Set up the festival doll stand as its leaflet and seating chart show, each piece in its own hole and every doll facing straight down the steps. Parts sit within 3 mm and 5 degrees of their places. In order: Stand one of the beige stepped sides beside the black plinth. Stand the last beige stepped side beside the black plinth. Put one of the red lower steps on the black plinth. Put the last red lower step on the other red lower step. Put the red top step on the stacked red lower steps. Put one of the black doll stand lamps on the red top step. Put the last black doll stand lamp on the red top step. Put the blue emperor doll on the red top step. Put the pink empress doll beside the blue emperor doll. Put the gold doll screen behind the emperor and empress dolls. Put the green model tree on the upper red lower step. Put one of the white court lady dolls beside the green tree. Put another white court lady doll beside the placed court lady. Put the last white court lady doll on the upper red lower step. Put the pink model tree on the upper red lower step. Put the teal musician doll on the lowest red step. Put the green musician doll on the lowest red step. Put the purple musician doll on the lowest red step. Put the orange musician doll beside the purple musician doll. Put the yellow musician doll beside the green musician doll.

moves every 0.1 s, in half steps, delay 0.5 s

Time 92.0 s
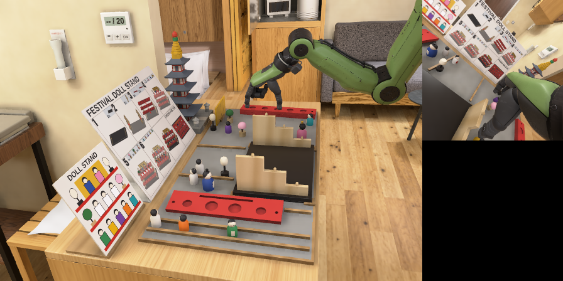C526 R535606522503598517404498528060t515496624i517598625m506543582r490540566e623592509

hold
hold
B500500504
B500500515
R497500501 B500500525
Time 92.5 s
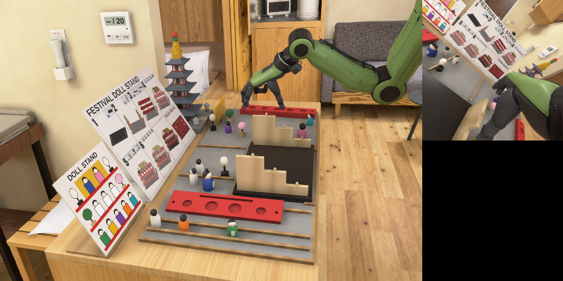C526 R535606522503598517404498528096t515488623i524606624m506604625r490540566e623592509

B500500524
R498500499 B500500513
hold
hold
hold
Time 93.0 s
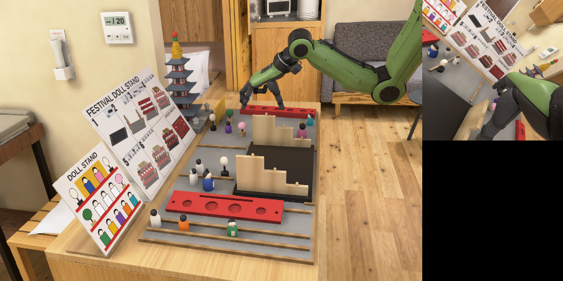C526 R534606520503598517404498527096t515488623i524606624m506607625r490540566e622592508

hold
hold
R501478506498506499500t500510501i500494501m500494500
R504462515497516498500t500516501i500488501m500488500
R506476538492532497500t500514501i500486501m500488500
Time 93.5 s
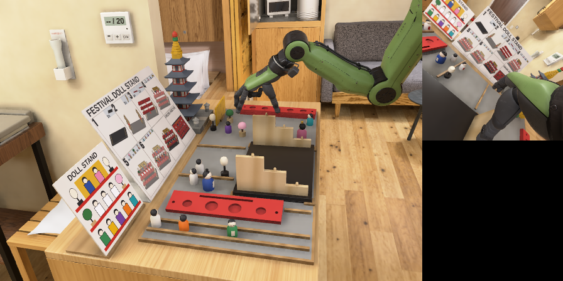C526 R530606515502598517403498523096t515488623i524606624m506607625r490540566e618592507

R508508559487548494500t500506500i500490500m500489500
R509526574486558495500t500502500i500496500m500495500
R513528580488560496500t500503500i500501500m500499500
R517526582491560499500t500501500i500499500m500498500
R517524585493560500500i500499500
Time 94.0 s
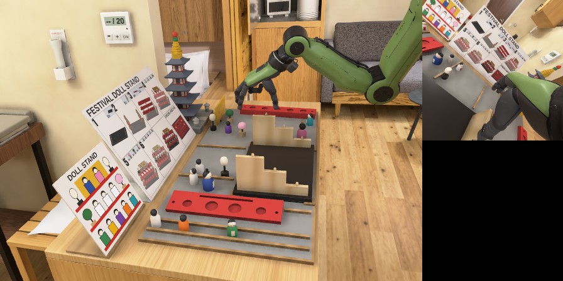C526 R531602516503599516404499528088t515497624i523599625m506601625r490540566e616591508

R520526587496560502500
R524528589498560503500
R529532592500560507500
R532536595502562508500
R540544600504562508500
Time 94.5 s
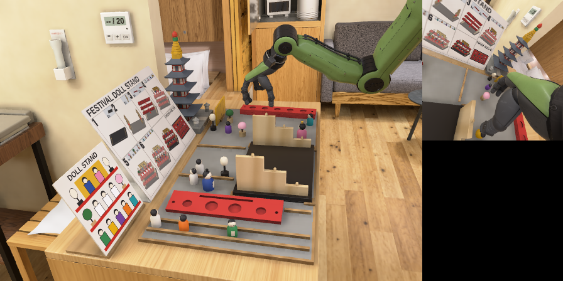C526 R534607533511599501428507569071t515505624i523591626m506591625r490540566e615586519

R548546603508560510500
R556544606511558512500
R560540607513556513500
R562538601514552512500
R559538587512546511500
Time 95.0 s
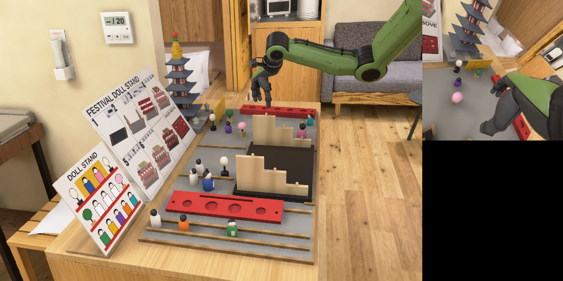C526 R540615556505600494474507596070t515504624i523589626m506589625r490540566e617580529

R544538559509528508500
R525536531504510505500
R512522511
hold
R501500498
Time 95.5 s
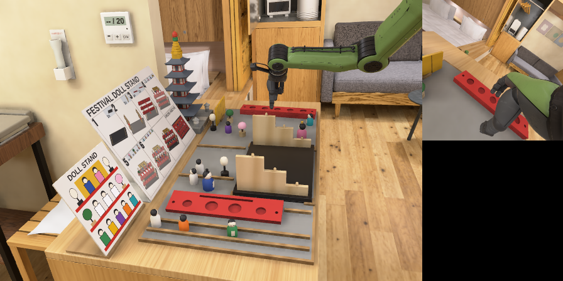C526 R555628585493600504529498596070t515504624i523589626m506589625r490540566e622575538

hold
hold
R499504502499498502500
R495510504
R495516504499498502500
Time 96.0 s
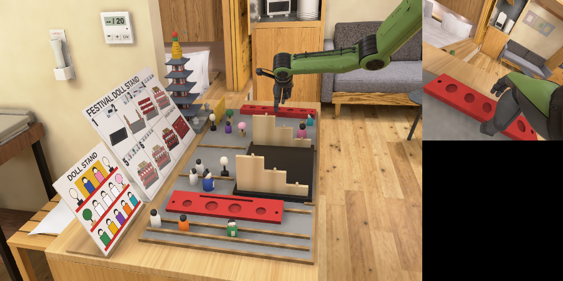C526 R559634592490599507537497593070t515504624i523589626m506589625r490540566e624575538

R494516501499498502500
R498516499499498502500
R500514500499500502500
R502510501
hold
hold
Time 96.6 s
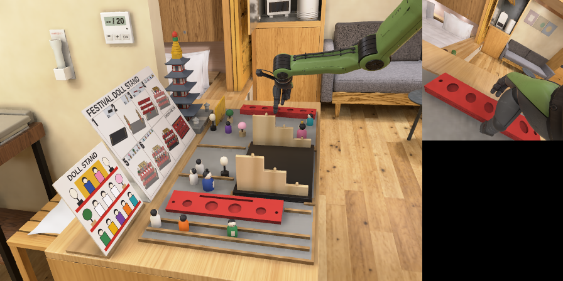C526 R559636592489599506536498593070t515504624i523589626m506589625r490540566e623575538

hold
Rt500505500i500496500m501495500
hold
Rt500505500i500496500m500495500
Rt500505500i500496500m500495500
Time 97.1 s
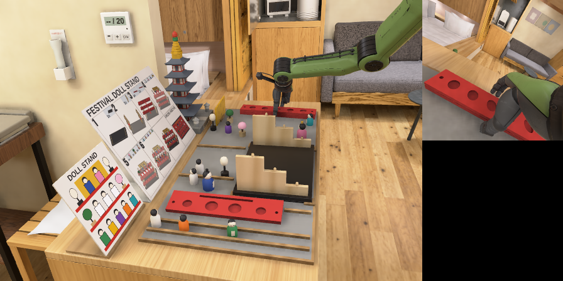C526 R558639592488599505535499593070t515504624i523589626m506589625r490540566e622576537

Rt500505500i500496500m500495500
Ri500496500m500495500
Rt499504500i500495500m500495500
Rt499504500i500495500m499500500
Rt500499500i500495500m500501500
Rt500507499i500497499m500496499
